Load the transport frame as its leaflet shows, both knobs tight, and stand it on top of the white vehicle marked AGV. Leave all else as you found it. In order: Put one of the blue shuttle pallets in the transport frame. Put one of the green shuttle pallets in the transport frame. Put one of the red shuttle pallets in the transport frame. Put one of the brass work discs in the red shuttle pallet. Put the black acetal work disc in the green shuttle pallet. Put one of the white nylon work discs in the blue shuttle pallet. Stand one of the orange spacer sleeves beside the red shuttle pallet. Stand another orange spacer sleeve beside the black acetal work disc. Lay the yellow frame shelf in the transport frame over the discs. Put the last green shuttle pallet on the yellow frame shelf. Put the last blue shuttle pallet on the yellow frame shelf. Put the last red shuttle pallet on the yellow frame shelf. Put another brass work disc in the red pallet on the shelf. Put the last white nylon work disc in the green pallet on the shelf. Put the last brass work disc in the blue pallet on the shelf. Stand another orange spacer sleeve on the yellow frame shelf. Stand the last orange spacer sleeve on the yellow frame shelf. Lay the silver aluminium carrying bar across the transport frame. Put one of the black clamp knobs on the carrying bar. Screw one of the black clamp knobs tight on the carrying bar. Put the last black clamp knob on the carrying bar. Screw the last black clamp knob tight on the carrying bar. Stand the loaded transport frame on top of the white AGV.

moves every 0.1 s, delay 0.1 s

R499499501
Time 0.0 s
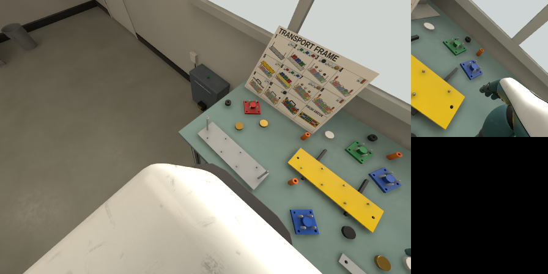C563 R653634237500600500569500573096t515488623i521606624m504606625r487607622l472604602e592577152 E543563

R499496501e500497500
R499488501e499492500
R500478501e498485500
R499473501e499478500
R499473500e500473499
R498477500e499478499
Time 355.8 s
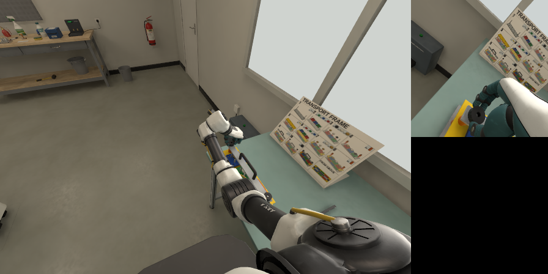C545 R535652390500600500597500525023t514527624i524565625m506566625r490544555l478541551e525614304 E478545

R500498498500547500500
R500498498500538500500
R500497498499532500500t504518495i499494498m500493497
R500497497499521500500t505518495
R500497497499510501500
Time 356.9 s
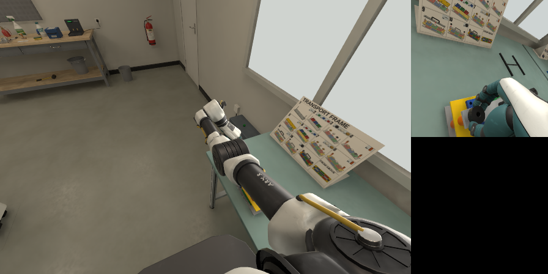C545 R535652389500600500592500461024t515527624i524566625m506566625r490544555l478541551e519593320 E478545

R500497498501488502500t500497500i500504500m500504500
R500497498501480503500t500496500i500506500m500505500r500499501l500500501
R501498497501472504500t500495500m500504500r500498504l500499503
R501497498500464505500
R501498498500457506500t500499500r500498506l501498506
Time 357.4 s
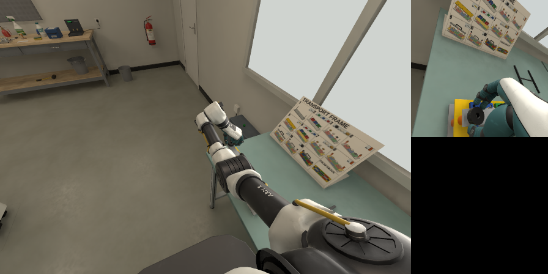C545 R535652389494600500600506499036t515521624i524572625m506572625r490542559l478541553e524609310 E478545

R501497500498452507500r500499504l500500504
R500498500497447508500l500500503
R500498502496443507500r500500502l500500502
R499498501496443505500r500500502
R498498501497442503500r500500502
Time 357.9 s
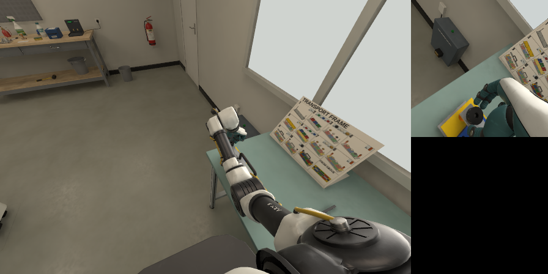C545 R535651390489598485560519578036t515521624i524572625m506572625r490541564l478540558e537619300 E478545

R497498500498443502500r500500502l501500501
R497498500499443501500
R497498499500443500500
R497498498500443500500
R497499498500443501500
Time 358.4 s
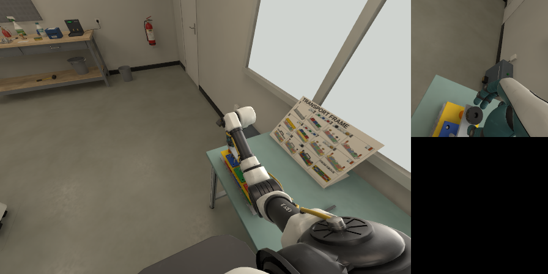C545 R535651390508598480466521591036t515521624i524572625m506572625r490541566l479540559e550618301 E478545

R498498498500443501500
R498498498500443501500
R498498497499444501500
R498498497499444500500
R498498497500444500500
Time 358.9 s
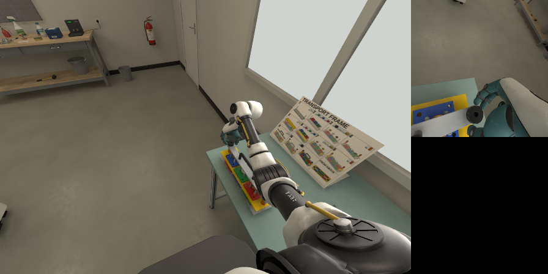C545 R535651390520598493407521530036t515521624i524572625m506572625r490541566l479540559e552611309 E478545

R498498496500445501500
R500498496500451501500
R500499497500460500500
R500500497500474500500
hold
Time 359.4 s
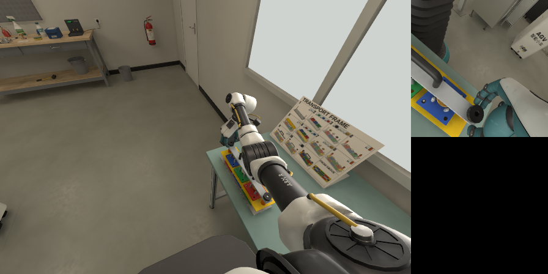C545 R534652390517598511417520448036t515521624i524572625m506572625r490541566l479540559e541594322 E478545

hold
hold
hold
Rt500504500i500496500m500496500
Rt500506500i500495500m500495500
Ri500495500m500495500
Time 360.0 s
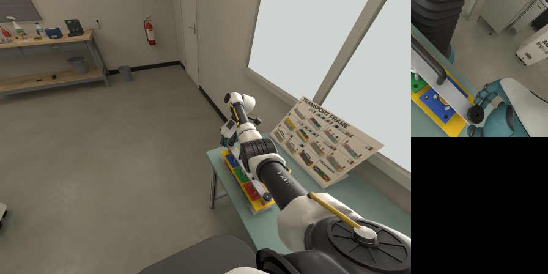C545 R534652390517598511418520447035t515522624i524571625m506572625r490541566l479540559e540594322 E478545

Rt500505500i500495500m500495500
Rt501504499i499498499m500499499
Rt502516495i498492497m500494497r500500498l500500498
Rt503526491i498487496m499489495r500500497
R499497499500511500500l501500497
R499497499500526499500t503521493i499488497m500491497r500500497
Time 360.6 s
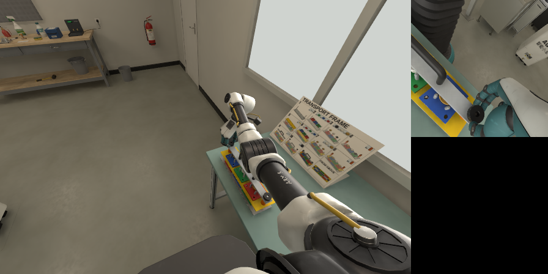C545 R534652390517598511417520448024t514528624i524567625m506566624r490541563l479540558e541595322 E478545

R499497500501541499500r500500497l501500498
R499498500501549500500t502518495i498489498m500493498l500500498
R500498500501553500500t502517495i498490498r500500497l500500498
R500498500500556500500t502516496i498491498l500500498
R500498500500557500500t502514496i498492497m500495498r500501497l500501498
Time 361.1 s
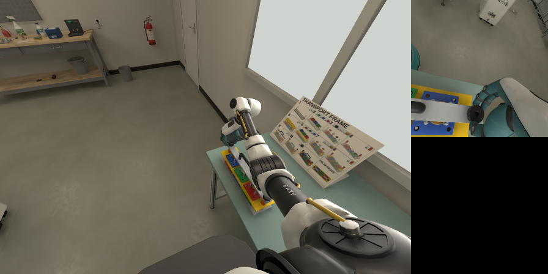C545 R535652390521598496404521521024t514528624i524567626m506566625r490540560l479540554e551609310 E478545

R500498500500557500500t502513497i498493498l500501498
R501498500500556500500m500496499l500501498
R501498500500558499500t503514496r499501499
R501498500500559499500t503518495i499491498m499494498r499501499l500501499
R501498499500560499500t503519494i499490497m499493497
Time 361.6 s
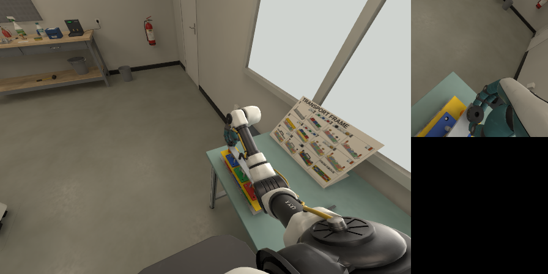C545 R535652390509598481458521588025t514527624i524567625m506566625r490541557l479541552e551618302 E478545

R501498499500562499500r500501499
R501498499500564499500m500494498
R501498498500562499500
R501498498499562499500t503521494
R501498498499562499500
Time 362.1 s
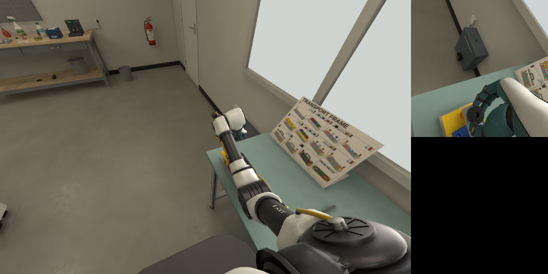C545 R535652390485598485566521572024t514527624i524566625m506565624r490543556l478542551e536618302 E478545

R500497498499564499500t504521494
R500497497499563500500t505520494
R499498497499562500500
R499497497499560500500
R499497497499553499500
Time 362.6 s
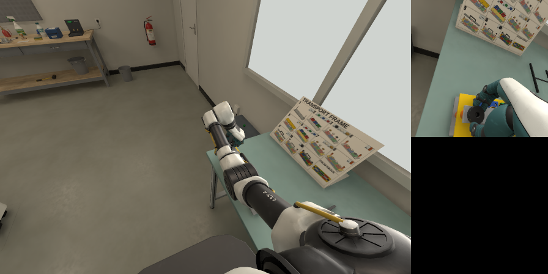C545 R535653389480598506594521475024t513527624i524566625m506565625r490543556l478542551e527605314 E478545

R499497498499542500500
R500497498499525500500
hold
R500497498500503500500t506520494m500493498
hold
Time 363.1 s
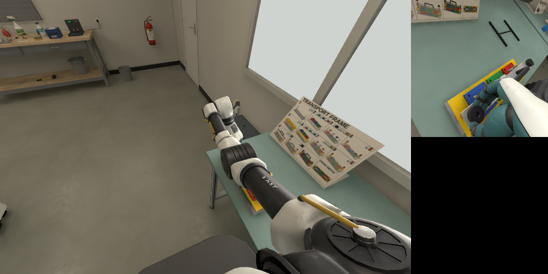C545 R535652389486598514571520432024t513527624i524566625m506566625r490543556l478542551e526597319 E478545

hold
R501497499
hold
hold
R501496499500499501500t503511497i499494499m500496499
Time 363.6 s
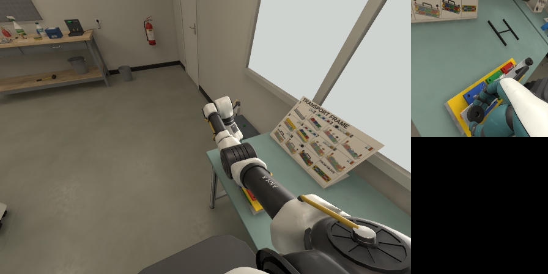C545 R535652389486598515570521432024t514527624i524567625m506565625r490543556l478542551e526597319 E478545

R501495499500496501500t500501500i500499500m500499500
R501495499500485500500t500498500i500502500m500502500
R501495500499471500500t500496500i500504500m500504500
R501497500499456500500t501495500i500505500m500505500r500499502l500499501
R501498500500446500500i500504500m501505500r500499504l501498503
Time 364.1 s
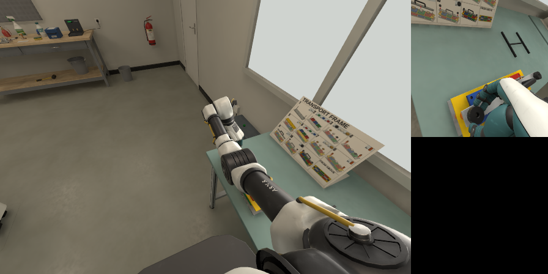C545 R535651390481598508590521462032t514523624i524571625m506570625r490542556l478542551e527603315 E478545

R500499499500440500500m501504500l501498505
R499498500500438500500m500501500r500499506l500499504
R499499500500438500500
R499499501500437500500r500499505l500500502
R498499501500437500500r500500502
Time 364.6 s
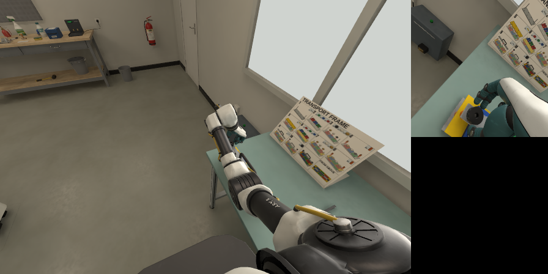C545 R535652390483598486576521561037t514521624i524573625m506572625r490540564l478540556e535617303 E478545

R498498500500438500500r500500502l500500502
R497498499500438500500l500500502
R497498499500438501500
R497498499500438501500l501500501
R497498499500440501500
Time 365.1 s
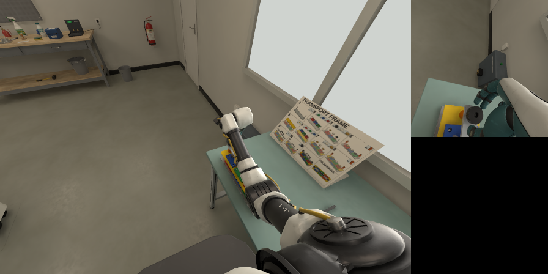C545 R535651390503598479491521597037t514521624i524573625m506572625r490540566l478539559e546620300 E478545

R497498499500441501500
R497498498500443501500
R497498497500444501500
R498498496499443501500
R499498497499443501500
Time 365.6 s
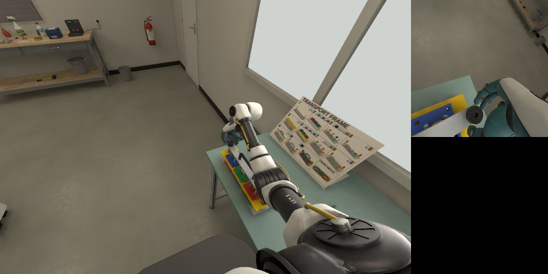C545 R535652390520598493409521534037t514521624i524573625m506572625r490540566l479539559e551610310 E478545

R499497497500444501500
R498498496500447500500
R499499496500454500500
R499500496500462500500
R500499497500478500500
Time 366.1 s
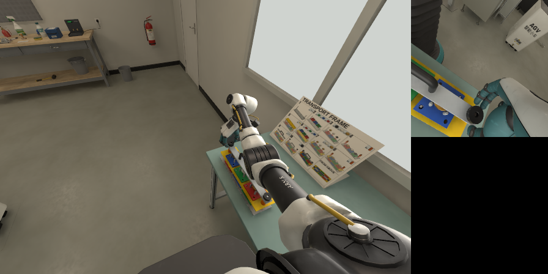C545 R535652389518598510414521453037t514521624i524573625m506572625r490540566l479539559e542596321 E478545

R499498498500491500500
R500498498
hold
R500498498t501501500i500499500m501499500
Rt501505500i500495500m501495500
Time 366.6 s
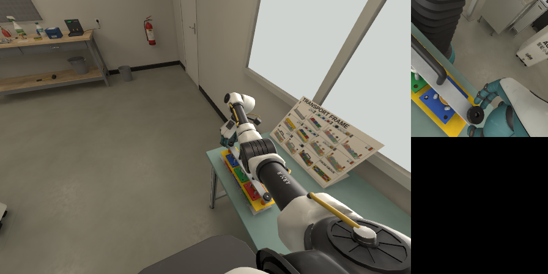C545 R534652389517598511418520446037t515521624i524573625m506572625r490540566l479539559e540594322 E478545

Rm500495500
Rt500505500i500495500m500495500
Rt500504500i500495500m500495500
Rt500506499i499497500m500497499
Rt501517495i498493498m499493497r500500497l500500498
Rt502526491i498488496m499489495
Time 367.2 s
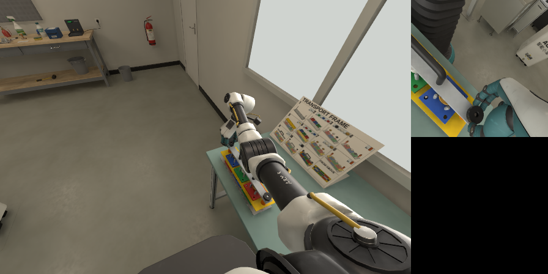C545 R534652390517598511418520446026t515526624i524568626m506567625r490540565l479539559e540594322 E478545

Rr500500497l501500497
R499498499500509500500i499487496m500487495r500500497
R499498499500524499500t502525491r500500497l501501498
R499498500501538499500i498487496r500500497l500500498
R500498500501547500500t502524492r500500497l500500498
